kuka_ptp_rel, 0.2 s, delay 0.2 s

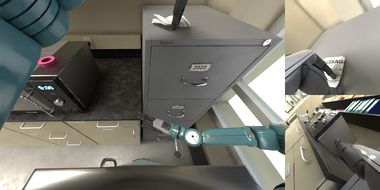R joints 49 52 -105 120 -61 -25 107, 320 -46 914, 30 48 -82, 44 70 57, 27, tips 55 105 74, 27 143 97, 5 150 106. L joints 119 -7 -83 56 80 -70 40, 547 -135 1342, 14 -8 -99, -87 47 -16, 12, tips 15 -28 124, 15 -66 126, 7 -43 75. Torso joints 398. Camera 116 -1 1449, 63 -1 -78, -2 -100 0

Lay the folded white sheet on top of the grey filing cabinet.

R: PTP_REL {A1 0.06, A2 -0.07, A3 -0.04, A4 -0.01, A5 0.16, A6 -0.04, A7 -0.12}
L: PTP_REL {A1 0.13, A2 0.14, A3 0.14, A4 0.15, A5 0.41, A6 -0.88, A7 0.05}
L: GRIP(18.4)
L: SET_thumb({thumb_x 0.2, thumb_y 2.2, thumb_z 0.0})
L: SET_index({index_x 0.1, index_y -1.3, index_z 0.0})
